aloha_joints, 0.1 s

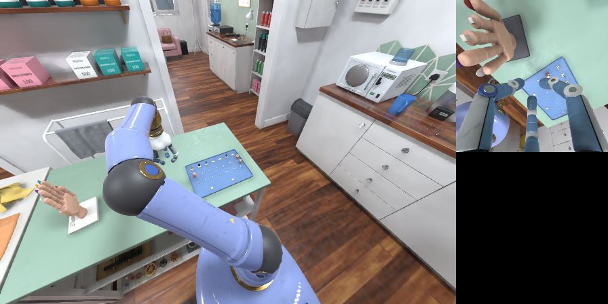R joints -61 45 -70 83 42 82 57, 530 169 221, -1 -1 -100, 41 -91 0, 30, tips 0 -23 147, 20 11 147, -20 12 147. Torso joints 526. Base. Camera 12 116 731, 62 -30 -72, -43 -90 0
[-1.066, 0.785, -1.220, 1.446, 0.726, 1.428, 0.988, 0.21, 0.000, -0.023, 0.147, 0.020, 0.011, 0.147, -0.020, 0.012, 0.147, 0.526, 0.000, 0.000, 0.000]

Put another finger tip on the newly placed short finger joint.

[-1.068, 0.837, -1.285, 1.508, 0.798, 1.407, 1.189, 0.21, 0.000, -0.023, 0.147, 0.020, 0.011, 0.147, -0.020, 0.012, 0.147, 0.526, 0.000, 0.000, 0.000]
